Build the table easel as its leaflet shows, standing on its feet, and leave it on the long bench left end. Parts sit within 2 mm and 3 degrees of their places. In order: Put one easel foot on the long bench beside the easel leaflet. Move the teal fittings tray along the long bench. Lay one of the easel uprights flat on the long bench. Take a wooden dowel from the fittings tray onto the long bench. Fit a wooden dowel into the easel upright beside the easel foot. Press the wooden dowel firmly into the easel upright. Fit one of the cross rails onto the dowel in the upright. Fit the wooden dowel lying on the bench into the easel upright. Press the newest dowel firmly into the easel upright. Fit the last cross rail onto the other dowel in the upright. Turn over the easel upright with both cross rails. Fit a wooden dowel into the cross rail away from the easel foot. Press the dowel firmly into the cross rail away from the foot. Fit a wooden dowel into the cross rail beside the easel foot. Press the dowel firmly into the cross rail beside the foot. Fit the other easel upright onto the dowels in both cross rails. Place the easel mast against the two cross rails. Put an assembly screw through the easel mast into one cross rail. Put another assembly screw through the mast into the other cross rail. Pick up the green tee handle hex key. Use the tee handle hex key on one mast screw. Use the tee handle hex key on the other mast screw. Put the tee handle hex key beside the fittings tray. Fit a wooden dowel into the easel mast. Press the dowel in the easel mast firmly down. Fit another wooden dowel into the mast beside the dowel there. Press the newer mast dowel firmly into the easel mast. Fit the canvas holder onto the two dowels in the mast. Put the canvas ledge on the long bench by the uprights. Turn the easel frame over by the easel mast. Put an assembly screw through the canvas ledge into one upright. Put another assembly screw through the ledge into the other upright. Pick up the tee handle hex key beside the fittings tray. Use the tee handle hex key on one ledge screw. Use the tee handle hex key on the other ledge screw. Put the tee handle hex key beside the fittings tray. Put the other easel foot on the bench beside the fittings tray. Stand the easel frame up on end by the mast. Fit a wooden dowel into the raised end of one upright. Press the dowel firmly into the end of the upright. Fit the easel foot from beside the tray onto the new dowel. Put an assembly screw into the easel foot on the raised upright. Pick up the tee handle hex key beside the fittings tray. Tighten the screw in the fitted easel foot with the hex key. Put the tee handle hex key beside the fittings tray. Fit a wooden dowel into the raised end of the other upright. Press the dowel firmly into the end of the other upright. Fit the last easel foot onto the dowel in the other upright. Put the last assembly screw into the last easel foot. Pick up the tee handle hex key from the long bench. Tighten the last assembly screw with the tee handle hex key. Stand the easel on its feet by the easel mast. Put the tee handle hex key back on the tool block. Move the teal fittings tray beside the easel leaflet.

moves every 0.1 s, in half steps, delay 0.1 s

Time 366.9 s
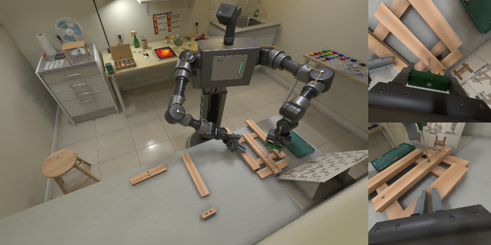C546 R596729403580556479474500403013e484661421 L627709393501600501588500452075e667616430

L500502498500468500500
L500500498
hold
hold
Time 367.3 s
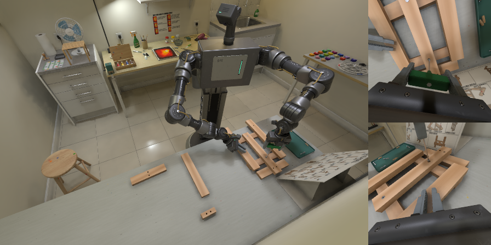C546 R596729403580556479474500403013e484661421 L627709392500600502598500482075e668617430

L500504500
L498508500
L498510500
L500510498500506500500
L502506498500544500500e496486499
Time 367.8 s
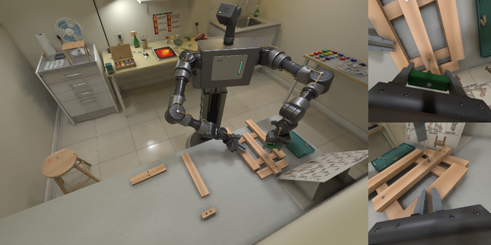C546 R596729403580556479474500403013e484661421 L627710393501600502598500482075e668618430

L505504497500586500500
L505504497500612500500
L503504494500620498500
L503506494500620498500e484474497
